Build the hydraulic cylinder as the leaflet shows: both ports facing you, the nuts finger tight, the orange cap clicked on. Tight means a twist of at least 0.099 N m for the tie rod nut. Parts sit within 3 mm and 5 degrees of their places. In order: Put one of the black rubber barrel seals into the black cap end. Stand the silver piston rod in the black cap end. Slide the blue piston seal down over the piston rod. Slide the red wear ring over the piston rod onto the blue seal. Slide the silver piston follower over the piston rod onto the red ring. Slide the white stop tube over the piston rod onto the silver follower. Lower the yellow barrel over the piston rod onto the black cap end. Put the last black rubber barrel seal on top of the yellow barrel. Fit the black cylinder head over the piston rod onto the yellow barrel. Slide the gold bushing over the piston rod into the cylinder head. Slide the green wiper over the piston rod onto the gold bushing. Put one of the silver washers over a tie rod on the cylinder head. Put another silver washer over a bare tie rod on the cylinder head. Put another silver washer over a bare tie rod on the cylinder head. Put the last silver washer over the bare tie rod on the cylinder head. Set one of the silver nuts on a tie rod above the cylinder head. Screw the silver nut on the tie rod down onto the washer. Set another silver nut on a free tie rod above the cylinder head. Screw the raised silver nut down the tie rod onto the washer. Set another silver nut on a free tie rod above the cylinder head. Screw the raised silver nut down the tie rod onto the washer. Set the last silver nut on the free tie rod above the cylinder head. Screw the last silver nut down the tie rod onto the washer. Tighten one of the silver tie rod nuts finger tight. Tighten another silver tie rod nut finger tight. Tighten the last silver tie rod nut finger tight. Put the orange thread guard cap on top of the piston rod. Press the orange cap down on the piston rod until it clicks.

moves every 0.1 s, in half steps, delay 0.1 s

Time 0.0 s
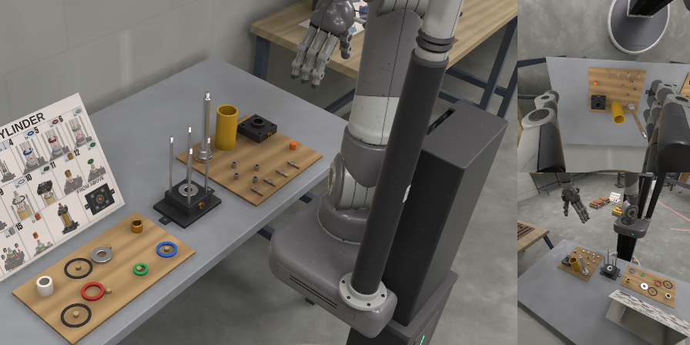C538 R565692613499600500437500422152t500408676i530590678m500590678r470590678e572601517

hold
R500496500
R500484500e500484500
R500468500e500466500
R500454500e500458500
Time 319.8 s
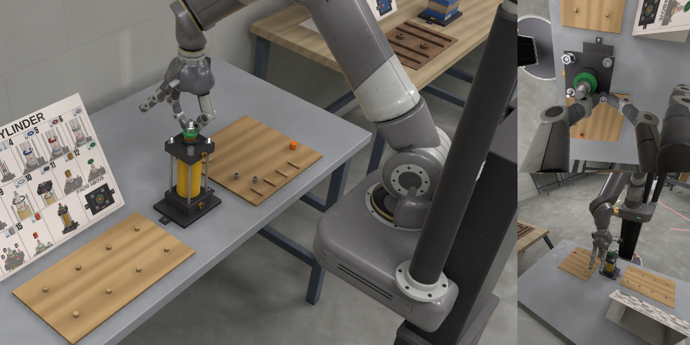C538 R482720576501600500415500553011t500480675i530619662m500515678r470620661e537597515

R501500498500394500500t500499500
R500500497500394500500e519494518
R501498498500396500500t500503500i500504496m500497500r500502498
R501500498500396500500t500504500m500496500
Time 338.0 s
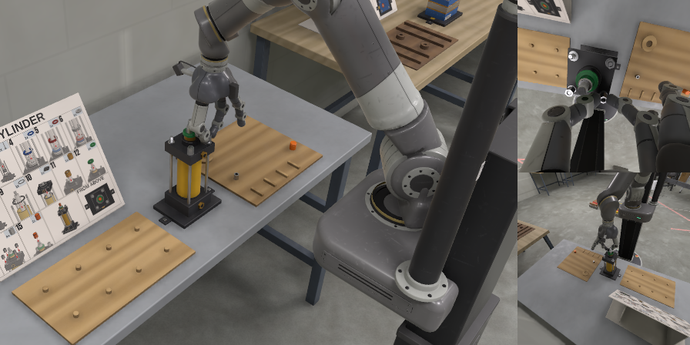C538 R494719567500600499559500580007t500483676i530601674m500514677r470595676e536593497

Rt500498500m500502500
Rt500497500m500503500
Rm500503500
Rt500498500
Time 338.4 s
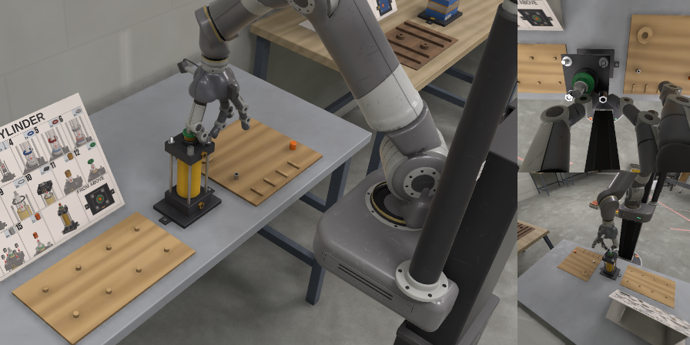C538 R495719567500600499566500576013t500480676i530601674m500517678r470595676e536593497

hold
Ri500512493m500502500r500514493
Ri500514491r500520489
Ri500512492r500522486
Ri500509493r500515489
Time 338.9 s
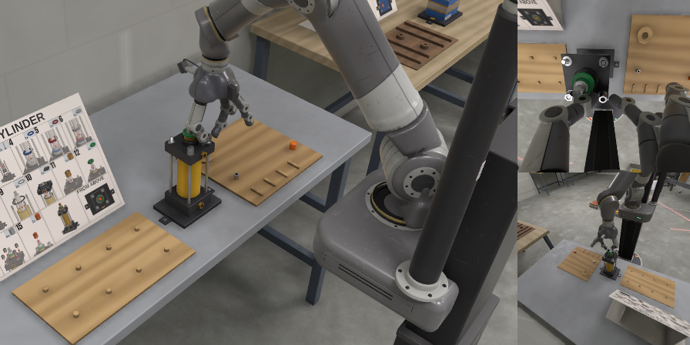C538 R495719567500600499565500576017t500478676i530612668m500519678r470610668e536593497

R500502500i500509492r500510492
Ri500509492r500506495
hold
Ri500504497r500502498
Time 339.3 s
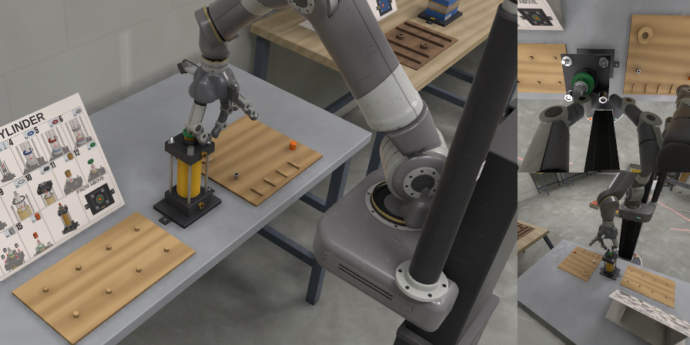C538 R495720567500600499565500576018t500478676i530622659m500520678r470623658e535593497

hold
R500500500500494500500
R499500502500456500500
R499500502500414500500
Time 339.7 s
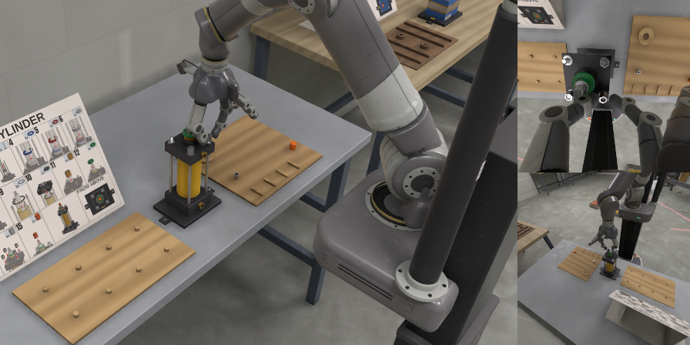C538 R494720567501600499560500580018t500478676i530625657m500520678r470624657e536593497

R499500502500398500500
R499498502500396500500
R498498499500394500500
R498500499500394500500t500505499m500496500
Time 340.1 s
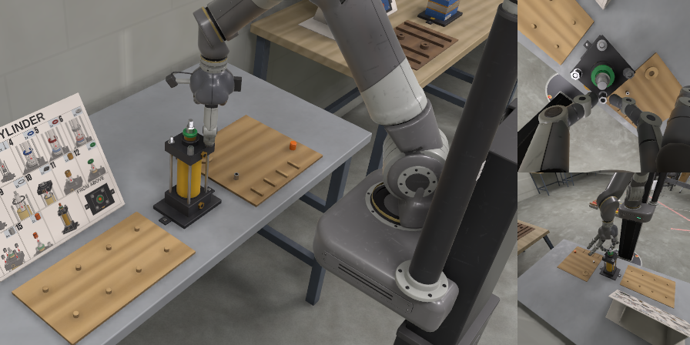C538 R494720567501600500485500599018t500478676i530625657m500520678r470624657e541591503

R500500500500396500500t500506499m500495500
R499498502500412500500
R500500500500488500500t500501500m500495500
R500500503500568500500t500504498m500495498r500499501e482506481
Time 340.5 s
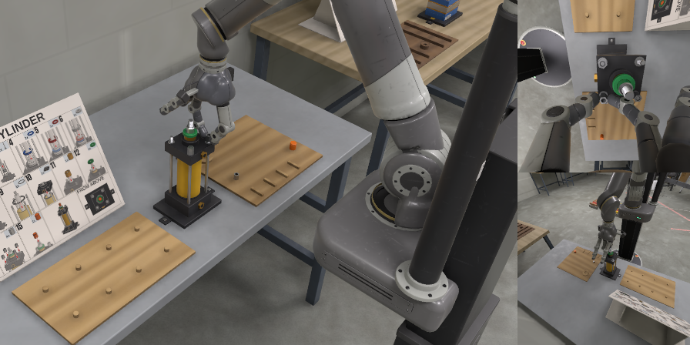C538 R494720567501600501427500568012t500481676i530625657m500516678r470624657e545589509

R500500500500600500500t500509496i500496503m500488494r500495505
R500500500500606500500t500514494i500492506m500481491r500493506
R500500500500606500500t500515494i500493506m500481491r500493506
R500498500500604500500t500511496m500486494
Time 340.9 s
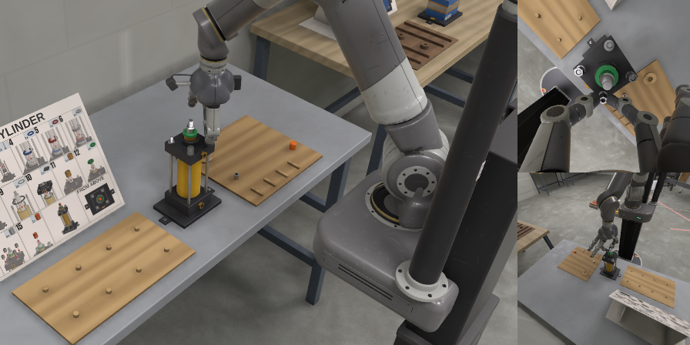C538 R494720567501600500494500600007t500482675i530619662m500513677r470619662e541591504

R502498501500604500500t500503499i500501499m500496499r500502498
R502500501500590500500t500499500i500504497m500501500r500505496
R500500500500514500500t500497500m500502500
R500500500500432500500t500497500m500503500e514492514
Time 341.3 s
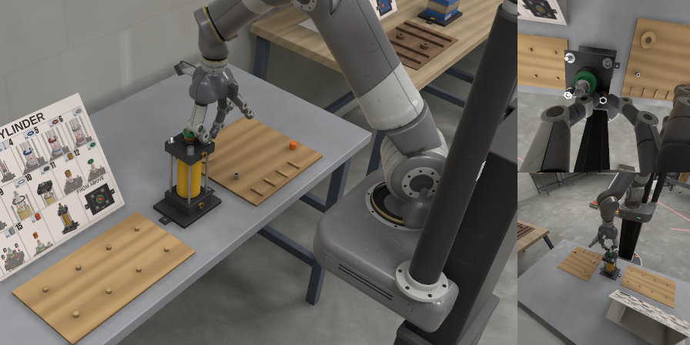C538 R494720567501600499558500582010t500481676i530620661m500515678r470621660e536593499

R500500503500398500500
R500500500500394500500m500502500
R498498499500396500500
R498498499500396500500t500504500i500503497m500497501r500502498
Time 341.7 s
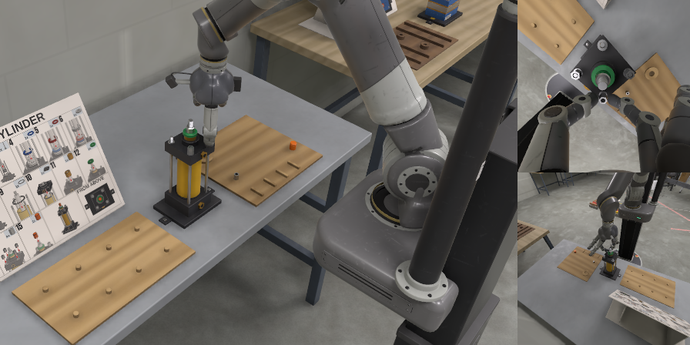C538 R494720567501600500485500599015t500478676i530622660m500517678r470622659e541591503

R500500500500396500500t500505500
R500500500500410500500t500505500m500496500r500502498
R500500500500486500500t500500499
R500500500500568500500t500505498i500498501m500491497r500502498
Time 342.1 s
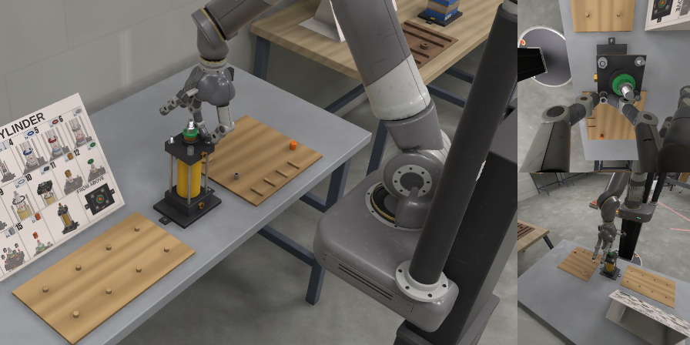C538 R494720567501600501427500568011t500481676i530624657m500516679r470622660e545589509

R500500500500602500500t500510496i500493506m500483493r500498502e476508476
R502500501499606502500t500514494i500492506m500478489r500494505
R503500500499604502500t500514494i500492506m500479490r500492506
R503500500500604500500t500511496i500496503m500484493r500495504
